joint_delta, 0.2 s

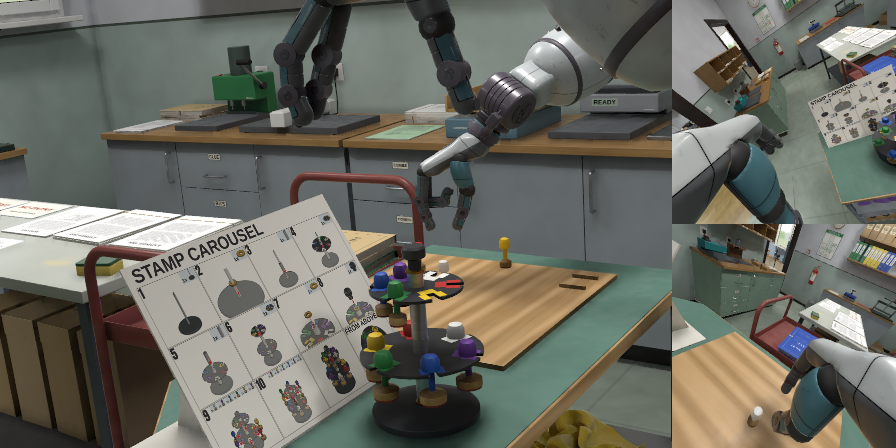R joints 115 63 -112 112 53 -44 71, 717 -271 139, 1 18 -98, 100 -1 1, 17, tips 21 32 153, 23 84 155, 8 55 93. L joints 33 74 34 111 79 -103 11, 511 605 489, 0 0 -100, -100 0 0, 119, tips 21 14 152, 30 -130 154, 6 -130 154. Torso joints 498. Base. Camera 241 1377 590, 38 -89 -25, -93 -37 -10

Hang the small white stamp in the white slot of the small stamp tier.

R471485504495464505530499t500500500i500500500m500499499 L500501498499500502500500 B500500500
